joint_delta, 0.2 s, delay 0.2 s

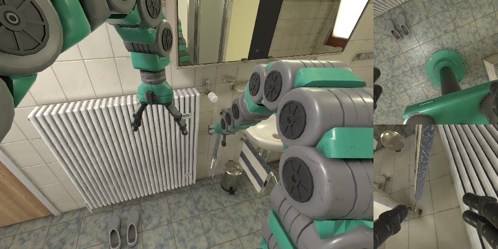R joints 10 5 1 32 -10 -1 -74, 660 -311 957, 66 -8 -75, 23 97 10, 65, tips 0 -42 146, 12 40 147, -12 41 147. L joints -34 3 2 16 -4 35 100, 436 -14 1201, 0 0 -100, -38 -93 0, 126, tips 0 75 145, 12 -74 147, -12 -74 147. Camera 35 -17 1506, 79 -15 -60, -19 -98 0

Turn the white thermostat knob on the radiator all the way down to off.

R532509511505479428436500t500500500i500500500m500500500
